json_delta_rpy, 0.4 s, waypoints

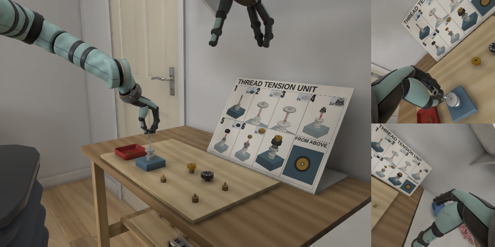R 510 38 382, 0 0 -100, 100 0 0, 81, tips 13 -10 103, 18 89 104, 3 89 105. L 428 414 131, 0 0 -100, -89 -46 0, 12, tips 12 -27 104, 20 -50 106, 5 -52 105. Base. Camera 234 -437 367, 33 91 -24, 94 -35 -1

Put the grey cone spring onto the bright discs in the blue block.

{"right": {"position": {"x": -0.4, "y": 0.2, "z": 0.1}, "rotation": {"roll": 0.0, "pitch": -0.1, "yaw": 0.0}}, "left": {"position": {"x": -0.8, "y": -0.7, "z": -5.0}, "rotation": {"roll": 0.1, "pitch": 0.0, "yaw": 0.0}, "grip": 0.00, "thumb": {"thumb_x": 1.2, "thumb_y": -11.3, "thumb_z": -3.5}, "index": {"index_x": -1.1, "index_y": 5.4, "index_z": -1.8}, "middle": {"middle_x": -0.5, "middle_y": 4.6, "middle_z": -2.1}}, "base": {"forward": 0.2, "left": -0.1, "turn_left": 0.0}}
